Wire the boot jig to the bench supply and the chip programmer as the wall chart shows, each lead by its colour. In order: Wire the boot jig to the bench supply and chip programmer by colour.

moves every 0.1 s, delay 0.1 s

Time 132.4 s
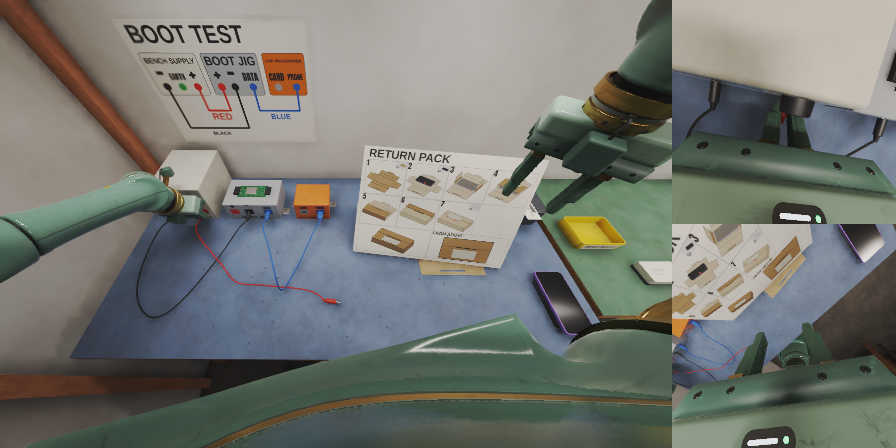C555 R571562307500600501581501441050e630529273 L393638358501592539600500498010e384556273 E487555

L501499501
L502500500
L502500499
L502499498
hold
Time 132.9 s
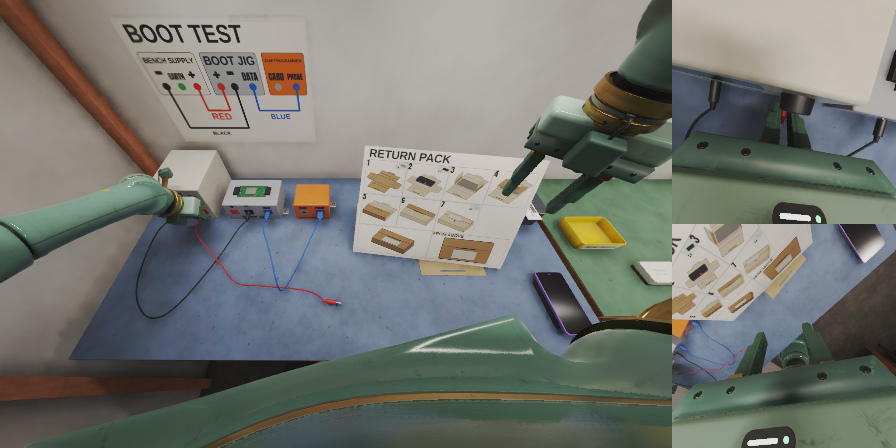C555 R571562307500600501581500441050e630529272 L393637357501592540600500498010e383555271 E487555

hold
hold
L501499497
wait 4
L501500497499500500518
hold
hold
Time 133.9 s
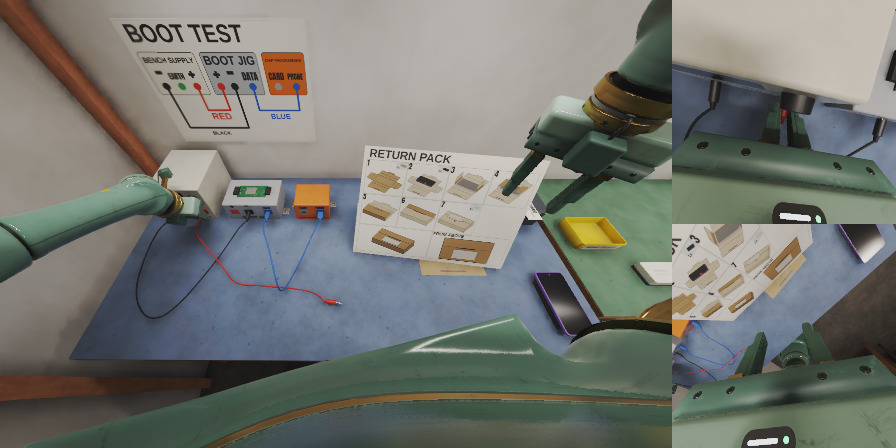C555 R571562307500600501581500441050e630529272 L393638357501592540600500498028e382555271 E487555

hold
L500497499
L500491496
L501484493e490487493
L501478490e487483490
